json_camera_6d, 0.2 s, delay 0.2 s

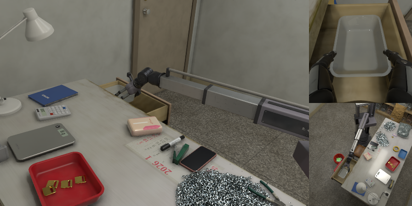R -174 -42 1630, -52 43 74, 70 -28 65, 113, tips 18 -66 148, 18 63 147, -18 66 147, -18 -69 147. Camera 1427, 7 -89 -45
{"arm": {"position": [-0.174, -0.042, 1.630], "rotation": [-0.485, -0.861, 0.154, 0.703, -0.279, 0.654], "gripper": 0.113, "thumb": [0.018, -0.066, 0.148], "index": [0.018, 0.063, 0.147], "middle": [-0.018, 0.066, 0.147], "ring": [-0.018, -0.069, 0.147]}}

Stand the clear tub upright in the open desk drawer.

{"arm": {"position": [-0.177, 0.000, 1.651], "rotation": [-0.483, -0.862, 0.151, 0.703, -0.279, 0.654], "gripper": 0.098, "thumb": [0.018, -0.048, 0.151], "index": [0.019, 0.027, 0.148], "middle": [-0.017, 0.061, 0.148], "ring": [-0.018, -0.059, 0.150]}}
